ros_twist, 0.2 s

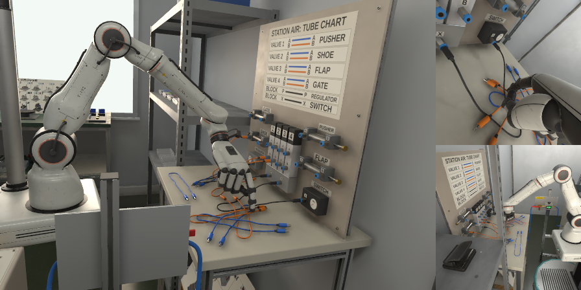R 586 -167 887, -9 -1 -100, 15 -99 0, 0, tips 46 111 134, 41 156 173, 8 57 91, -14 53 84, -31 53 77. Base. Camera 74 -988 1311, 46 85 -24, 88 -46 8

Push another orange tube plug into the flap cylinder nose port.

twist: {linear: {x: 0.000, y: 0.003, z: -0.022}, angular: {x: 0.00, y: 0.00, z: 0.00}}
gripper: {position: 0.000}
thumb: {thumb_x: 0.000, thumb_y: 0.000, thumb_z: 0.000}
index: {index_x: 0.000, index_y: 0.000, index_z: 0.000}
middle: {middle_x: 0.000, middle_y: 0.000, middle_z: 0.000}
ring: {ring_x: 0.000, ring_y: 0.000, ring_z: 0.000}
little: {little_x: 0.000, little_y: 0.000, little_z: 0.000}
cmd_vel: {linear: {x: 0.000, y: 0.000}, angular: {z: 0.00}}
